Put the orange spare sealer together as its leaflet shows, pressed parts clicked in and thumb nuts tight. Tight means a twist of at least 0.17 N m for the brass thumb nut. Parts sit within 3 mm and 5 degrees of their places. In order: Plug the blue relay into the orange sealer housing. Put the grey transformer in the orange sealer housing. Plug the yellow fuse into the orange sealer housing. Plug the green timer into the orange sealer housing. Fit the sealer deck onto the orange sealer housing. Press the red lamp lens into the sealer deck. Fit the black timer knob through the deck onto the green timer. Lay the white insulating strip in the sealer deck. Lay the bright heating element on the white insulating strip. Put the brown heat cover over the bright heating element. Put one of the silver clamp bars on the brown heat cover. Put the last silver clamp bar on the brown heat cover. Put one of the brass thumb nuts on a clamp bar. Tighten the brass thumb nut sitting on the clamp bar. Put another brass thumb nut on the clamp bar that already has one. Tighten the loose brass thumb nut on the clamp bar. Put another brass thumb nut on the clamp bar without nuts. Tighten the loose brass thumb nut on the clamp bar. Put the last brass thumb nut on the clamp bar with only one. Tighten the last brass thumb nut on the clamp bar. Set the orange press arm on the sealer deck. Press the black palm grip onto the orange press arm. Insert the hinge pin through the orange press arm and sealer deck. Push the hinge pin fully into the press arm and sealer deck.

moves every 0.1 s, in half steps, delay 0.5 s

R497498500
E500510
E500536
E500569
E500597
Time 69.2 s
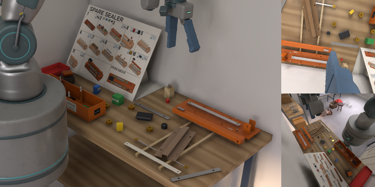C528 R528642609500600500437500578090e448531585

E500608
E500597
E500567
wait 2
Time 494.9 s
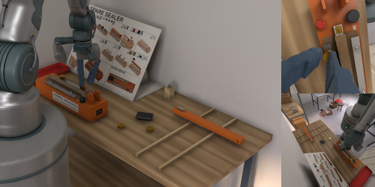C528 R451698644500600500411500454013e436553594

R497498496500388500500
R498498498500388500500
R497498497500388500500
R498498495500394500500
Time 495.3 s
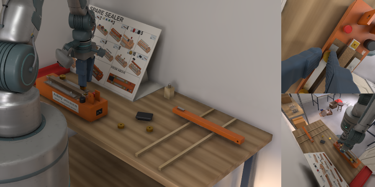C528 R451698645500600500463500407013e436554595

R499508494500432500500
R500516497501482499500
R500518497500542500500
R502518499500588500500
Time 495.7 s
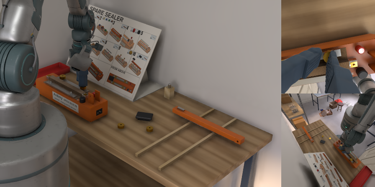C528 R450698645500600500550500413013e436554595

R501518499501610501500
R502518497502616501500
R502518496499616502500
R503518497500616502500
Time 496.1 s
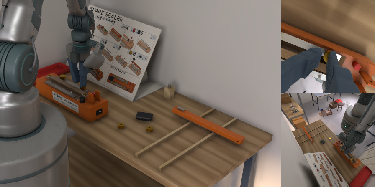C528 R450698644500600500577500437013e436554595

R502518496500616500500
R503518495500616500500
R502518495500616500500
R501518494500616500500
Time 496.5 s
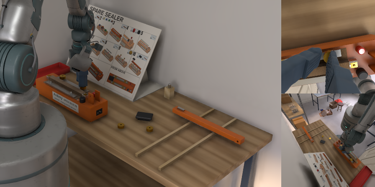C528 R450698645500600501512501401013e436554595

R501518493500616500500
R500518493500616500500
R500518494500616500500
R499518494500616500500
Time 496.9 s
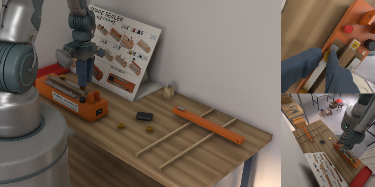C528 R451698645500600500437500423013e436554595

R498518494500616500500
R499518494500610498500
R497518495499572498500
hold
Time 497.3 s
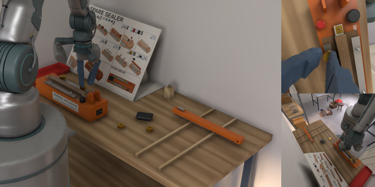C528 R451699644500600500401499483013e437554595

R499518496500506500500
hold
hold
R499518496500544500500
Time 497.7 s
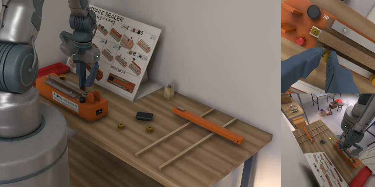C528 R451699644499600500419499559013e437554595

R497518494500588500500
R497518495498610499500
R496518495498604499500
R497518497498568499500
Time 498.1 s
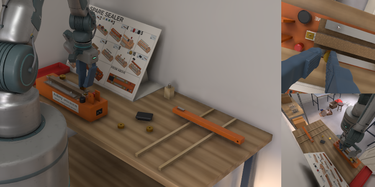C528 R451699643499600500427499568013e437554595

R499518496500530500500
R498518496
hold
R498518496498508500500
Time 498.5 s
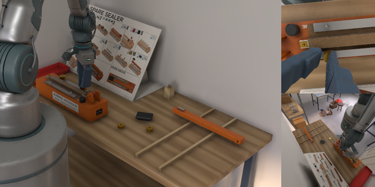C528 R451699643500600500476499597013e436554595

R498518498498546500500
R496518498498586500500
R496518498500610500500
R496518499500608500500
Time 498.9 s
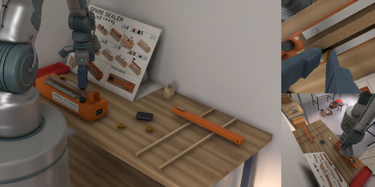C528 R450699643500600501497499600013e436554594

R497518499500570500500
R499518498498530501500
hold
hold
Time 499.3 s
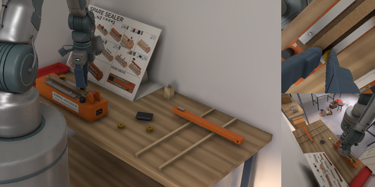C528 R450699643500600500536500593013e436554595

R499518499500546500500
R497518500500590500500
R497518500500612500500
R497518501500608500500
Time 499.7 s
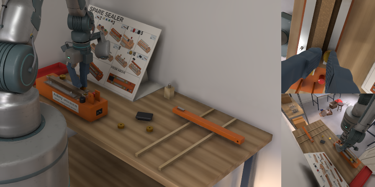C528 R450699643500600500570500571013e436554595

R498518499499572502500
R500518500500530502500
hold
R500518498
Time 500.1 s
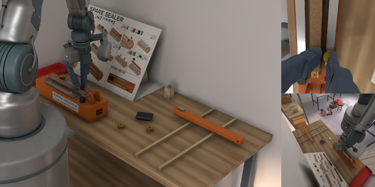C528 R450699643500600500588500548013e436554595

R500516498
R500506498
R500496498500494500500
R500494496500456500500
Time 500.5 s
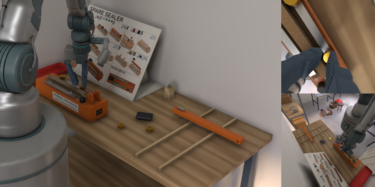C528 R450699644500600500600500498013e436554595

R500496494502414500500
R501496494502392500500
R501496496500388500500
R500496496500388500500
R501498496500388500500
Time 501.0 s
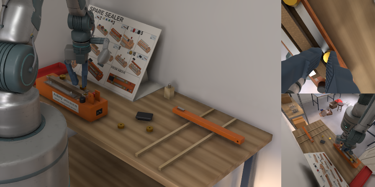C528 R450698644500600500600500503013e436554595

R502498496502388499500
R503498496502388499500
R501498498500388500500
R502498498500388500500
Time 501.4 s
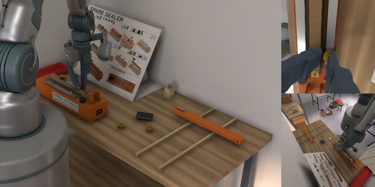C528 R450698644500600500570500571013e436553594

R502498498500386500500
R503498497502386501500
R503498499502388501500
R503498500500388500500
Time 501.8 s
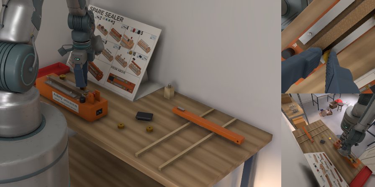C528 R450698643500600500498500600013e436553594

R501498502500388500500
R498498501500388500500
R498498500500388500500
R500498500500388500500
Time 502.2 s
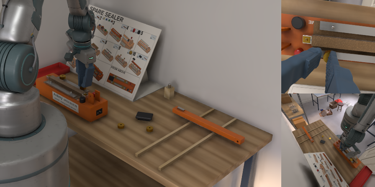C528 R451698643500600501426500567013e436553594

R500498500500388500500
R498496499500388500500
R496496500500386500500
R496498499501386499500
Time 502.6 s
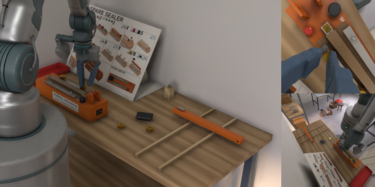C528 R451698644500600500400500503013e436553594

R498498497502388499500
R499498496500388500500
R498496498500388500500
R496498498500388500500
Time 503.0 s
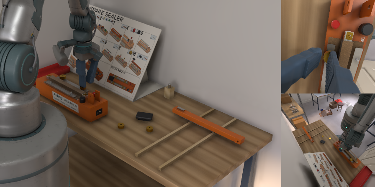C528 R451698645500600500436500423013e436554595

R497498495500388500500
R498500495501394498500
R498508496501432498500
R499516496500474500500
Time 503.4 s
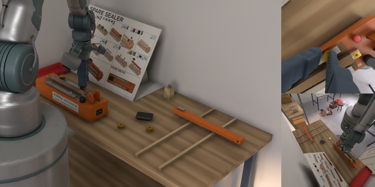C528 R450698645500600500512500401013e436554595

R499518496
hold
hold
R499518498500538500500
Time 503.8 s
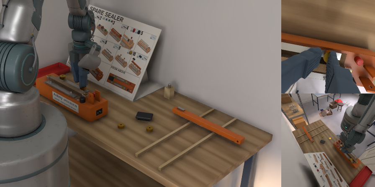C528 R450699644500600500573500431013e436554595

R500518500500574500500
R501518499501592501500
R501518498502594501500
R501518498500594500500
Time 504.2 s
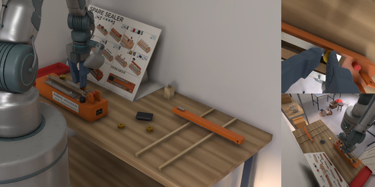C528 R450699644500600500580500440013e436554595

R501518496499594502500
R501518496500594502500
R500518496500588500500
R499518494500558500500
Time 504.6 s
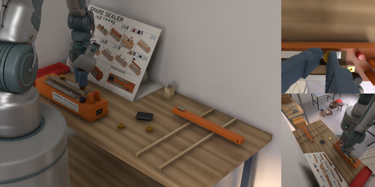C528 R450699645500600500536500407013e436554595

hold
hold
hold
R500518494500542500500
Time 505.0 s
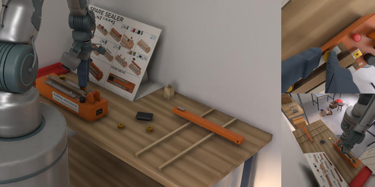C528 R450699645500600500480500402013e436554595

R502518493500584500500
R501518493500604500500
R500518493500606500500
R498518493500606500500
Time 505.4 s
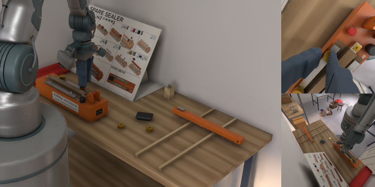C528 R451699645500600500464500407013e436554595

R497518493500606500500
R496518494500606500500
R497518493500606500500
R496518494500606500500
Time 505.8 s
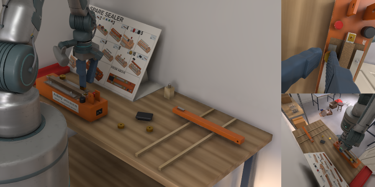C528 R451699645500600500415500447013e436554595

R495518495500600500500
R493518494500566500500
hold
R495518496
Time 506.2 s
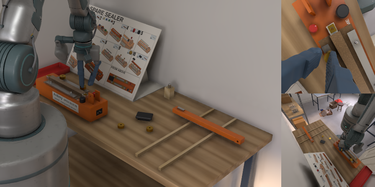C528 R452699644500600500401500517013e437554595

hold
R495516496
R495504496
R495494496500502500504
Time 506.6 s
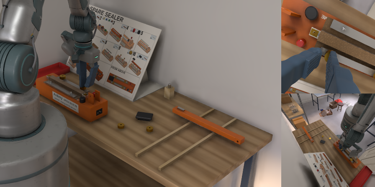C528 R452699644500600500419500559013e437554595

R493490500502500503500
R494492505505498506510
R493496508508496511500
R491498512510496513505
R490500513510496513500
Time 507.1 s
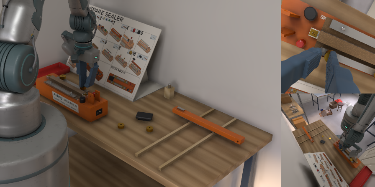C528 R451699644500600500420500559013e436554594

R491504512509496511500
R497508505506498508500
R498510501
R499510498
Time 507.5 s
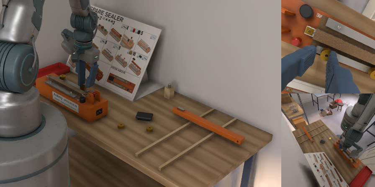C528 R450698645494600504419493558027e437553594

R499508498
hold
hold
hold
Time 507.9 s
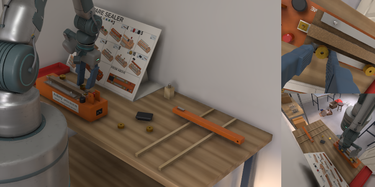C528 R449700647488599508418485555028e440555595

hold
R502498496500500500495
R502498496500500500488
hold
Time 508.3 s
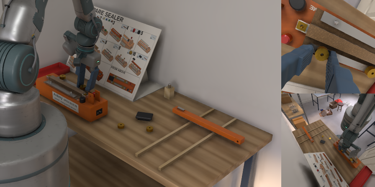C528 R448701648488599509418485556028e440556595

hold
hold
R499498498500500500491
hold
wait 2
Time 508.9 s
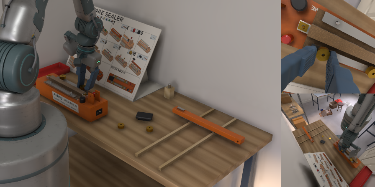C528 R449701647487599508418485555022e440556595

R502498499500512500500
R503498500500522500500
R503498500500528500500
R503496500500530500500
R503496500500532500500
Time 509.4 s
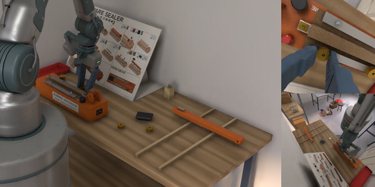C528 R449701647487599508418485555022e440556595

R503496500500532500500
R503498500500530500500
R503498500500528500500
R501498498500520500500
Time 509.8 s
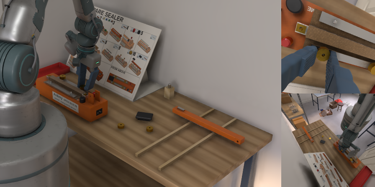C528 R449701647489599510426485566022e440555595

hold
hold
hold
hold
